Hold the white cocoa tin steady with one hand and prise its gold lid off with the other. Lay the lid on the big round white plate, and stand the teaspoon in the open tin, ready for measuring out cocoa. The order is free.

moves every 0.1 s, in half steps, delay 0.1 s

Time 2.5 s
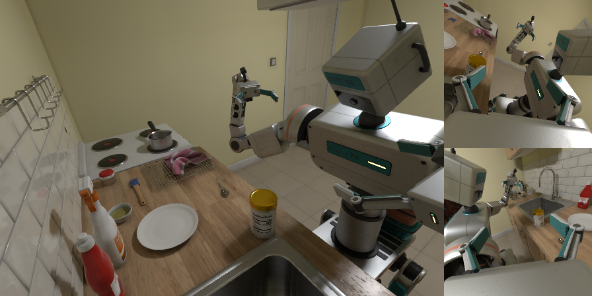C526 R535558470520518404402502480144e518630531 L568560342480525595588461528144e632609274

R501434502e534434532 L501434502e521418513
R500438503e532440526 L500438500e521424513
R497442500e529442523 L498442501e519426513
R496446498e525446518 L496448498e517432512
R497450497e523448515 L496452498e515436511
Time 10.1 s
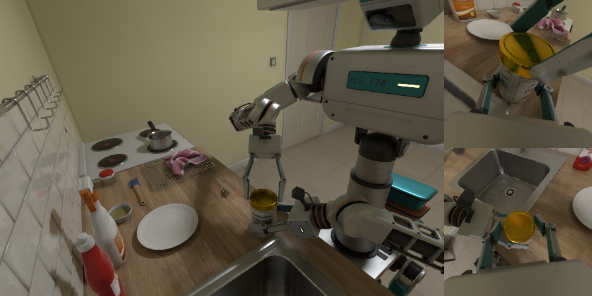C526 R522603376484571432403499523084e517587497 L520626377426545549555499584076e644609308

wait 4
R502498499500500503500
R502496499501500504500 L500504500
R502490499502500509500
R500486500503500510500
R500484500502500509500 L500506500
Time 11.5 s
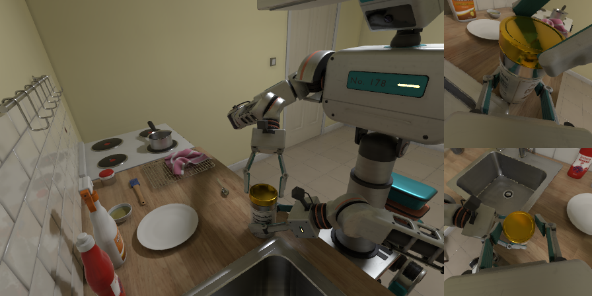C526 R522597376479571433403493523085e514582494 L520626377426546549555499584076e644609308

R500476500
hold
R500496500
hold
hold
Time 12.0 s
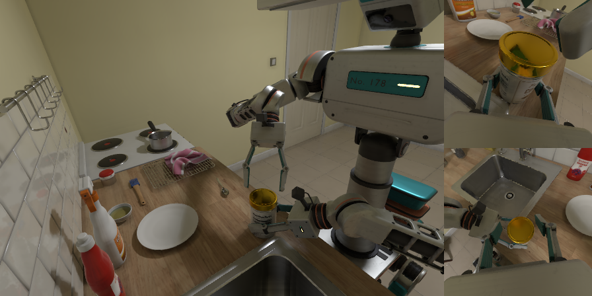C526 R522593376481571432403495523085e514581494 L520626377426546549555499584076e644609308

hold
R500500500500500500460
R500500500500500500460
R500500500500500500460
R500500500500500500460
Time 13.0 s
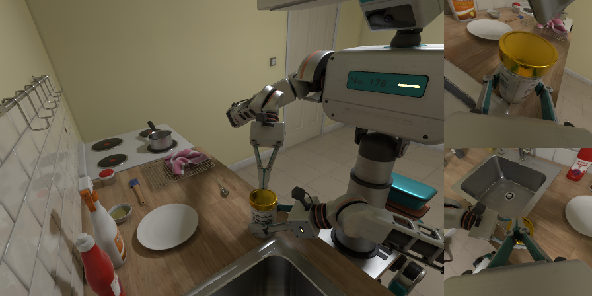C526 R521592376481571432403495523000e513580494 L520626377426546549555499584076e644609308

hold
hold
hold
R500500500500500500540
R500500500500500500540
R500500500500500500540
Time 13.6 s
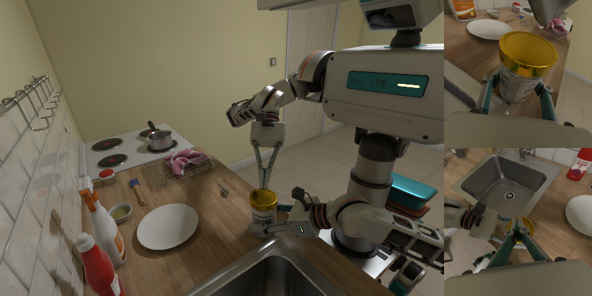C526 R522593376481571432403495523000e514581494 L520626377426546549555499584076e644609308

R500500500500500500540
R500500500500500500540
R500500500500500500540
R500500500500500500540
R500500500500500500531
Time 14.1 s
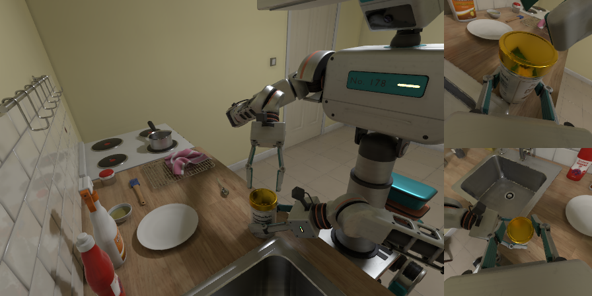C526 R522593376481571432403495523092e514581494 L520626377426546549555499584076e644609308

hold
hold
R500504500
R500514500499500498500
R498528501499500496500
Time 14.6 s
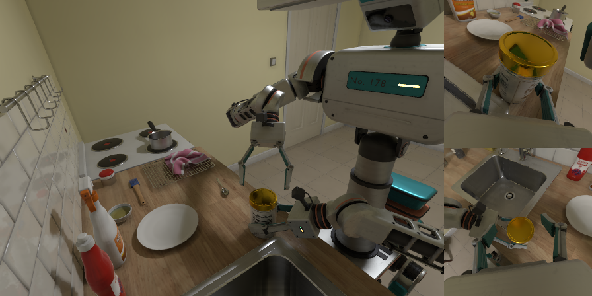C526 R522593376481571432403495523112e514581494 L520626377426546549555499584076e644609308

R498540501499500493500
R498544501499500493500
R500540500
R497530500
R498518501499500498500
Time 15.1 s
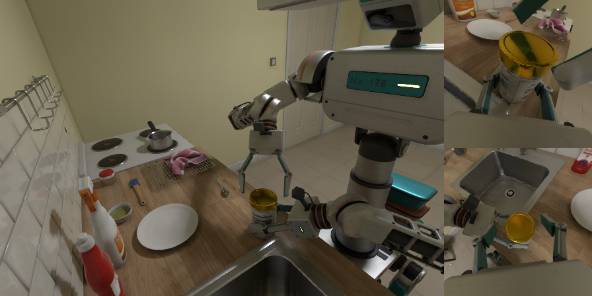C526 R522601376484572432403499523112e517586497 L520626377426546549555499584076e644609308

hold
R500500500
R500500500500500500460
R500500500500500500460
R500502500500500500460
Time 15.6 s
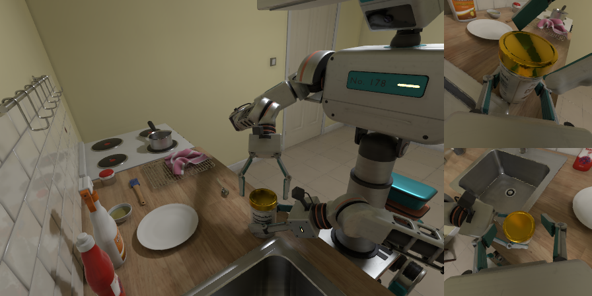C526 R522603376484571432403500523112e517587498 L520626377426546549555499584076e644609308

hold
R500502500500500500460
R500502500500500500490
R500502500500500500490
R500502500502500499490
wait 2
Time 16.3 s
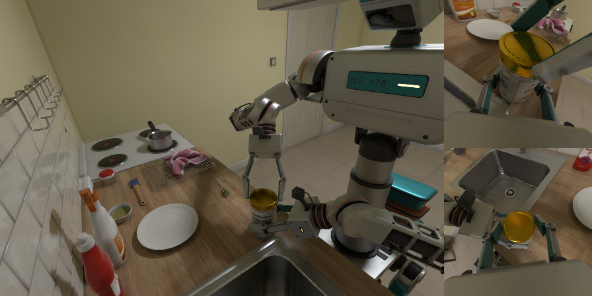C526 R522603376484571432403500523084e517587497 L520626377426546549555499584076e644609308

R500500500500500500500
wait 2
R500498500500500503500 L500502500
R502496499502500506500 L500504500
R502492499502500509500
R502488499502500509500
R502482499501500507500
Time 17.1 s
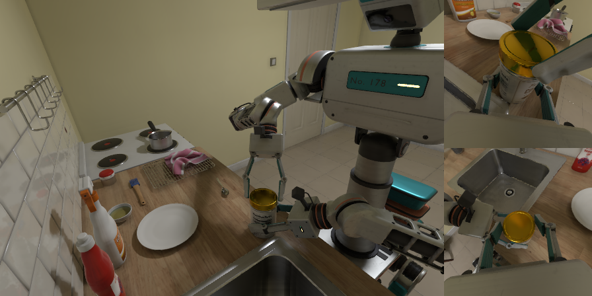C526 R522602376482571432403496523084e516586497 L520626377426545549555499584076e644609309

R500480500502500506500
R500474500501500502500
R499468498
R500464500499500496500 L500502500
R500466500 L500500500
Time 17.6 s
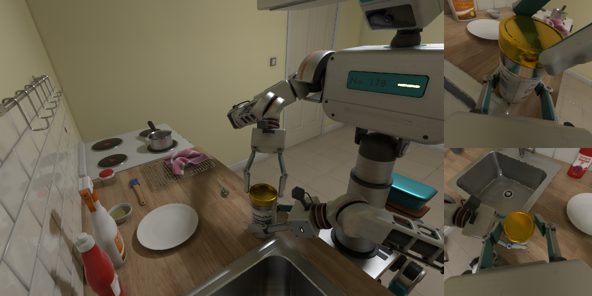C526 R522597376480571433403494523084e514582495 L520626377426546549555499584076e644609308

R500476500
R500488500
hold
hold
hold
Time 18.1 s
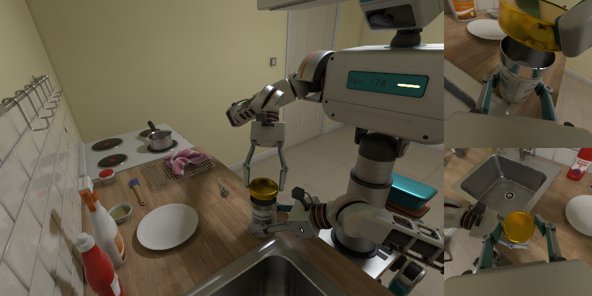C526 R522593376481571433403495523084e513580494 L520626377426546549555499584076e644609308

R483494501
R466488502
R440486505499504498500
R421492508499506498500
R400496510499512498500
R385500511499518498500
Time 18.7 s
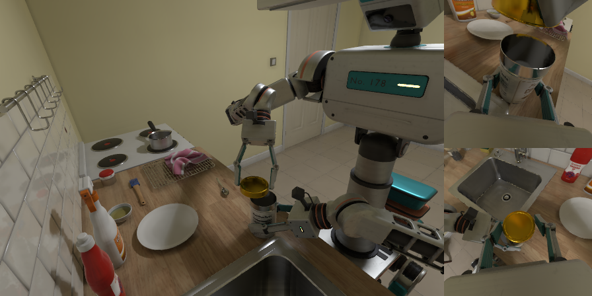C526 R512591376480571433403496525084e513578497 L520626377426546549555499584076e644609308

R375500512499524498500
R371502513499526498500
R368504513499526498500e499498496
R369506514499526498500e500500490
R371516513499526498500
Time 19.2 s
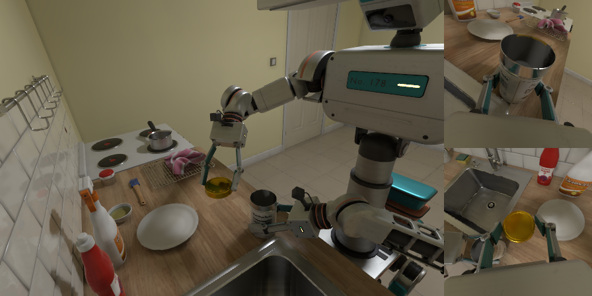C526 R484591379470571437409498540084e512577497 L520626377426546549555499584076e644609309

R375530512498526501500
R382548511498526501500
R392568511498526501500e501508486
R408588511499526498500e505516488
R422602509499526498500e505518488
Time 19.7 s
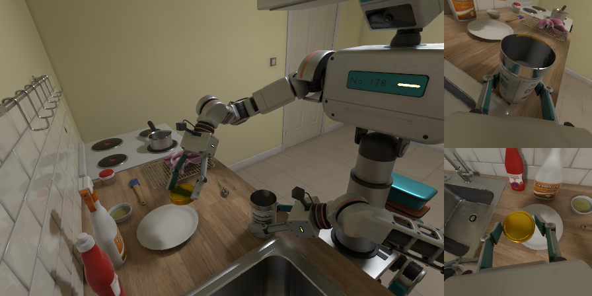C526 R459600381460571443418500557084e513579494 L520626377426546549555499584076e644609309

R438610507499524498500e510524487
R450608505498518501500
R466598502498512501500
R478586502
R490566500
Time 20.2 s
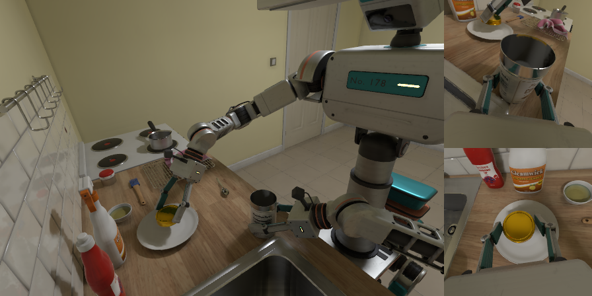C526 R446622382453571448426501568084e516585491 L520626377426546549555499584076e644609309

R496548501
R500526500
hold
hold
hold
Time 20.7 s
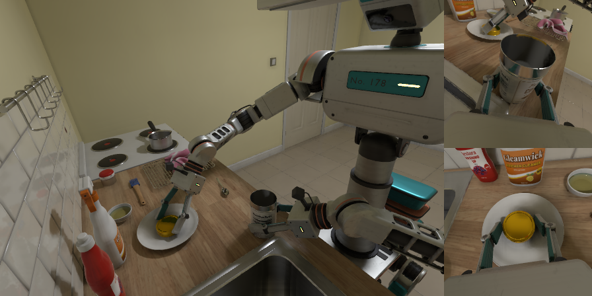C526 R445629383452571448427500568084e517588491 L520626377426546549555499584076e644609309

R500500500500500500500
hold
hold
hold
R500500500500500500522 L500500500500500500536
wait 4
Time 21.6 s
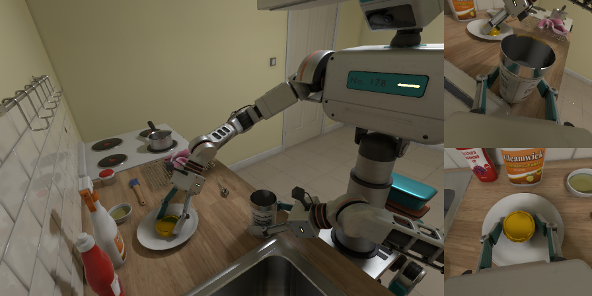C526 R445629383452571448427500568106e517588491 L520626377426546549555499584112e644609309

hold
R501496502 L503498497
R505484506500500497500 L514492491
R511468514 L526484481
R521448529 L541474471
R534438547502492499500 L555466463
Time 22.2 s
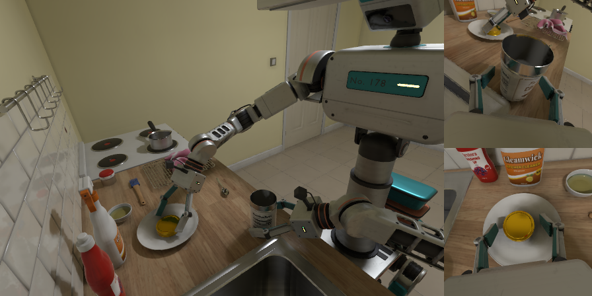C526 R447626384453571448427501568106e516586494 L523625375426546549555499584112e647608306

R548436572503474500500 L569456451500498500500
R562444591503456500460 L575450441499494498500
R572458607504440499460 L573444428498484494500
R577472616503430497460 L562444415497474490500
R576484618503426497460 L543444400495466488500
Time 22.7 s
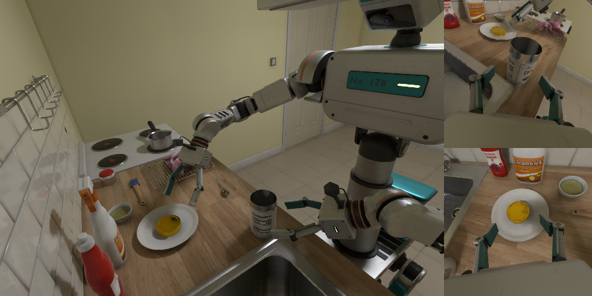C526 R458614401466572440412499548097e517577519 L537615363424547544550499587112e662602296

R578494620503424497460 L525448394495464488500
R578498620503424497468 L507454396495466488500
R578502620503426497500 L498460403495470491500
R579512619502428496500 L494468420496480493500
R574524610502436496500 L496476441497488497500
